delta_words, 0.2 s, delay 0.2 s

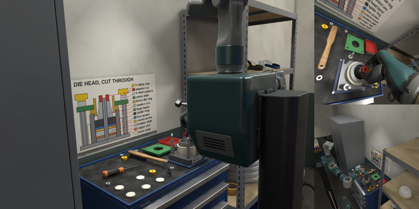R 132 352 1222, -1 100 -1, -38 1 93, 9, tips 22 31 124, 15 65 125, 7 45 63, -10 43 56, -22 42 51. Base. Camera 496, -1 16 99, 100 4 0

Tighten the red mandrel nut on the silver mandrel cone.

R left 2 down 1 cw 50 tipright 1 close 9t499523492i505474490m500500500r500500500l500500500 B500500500
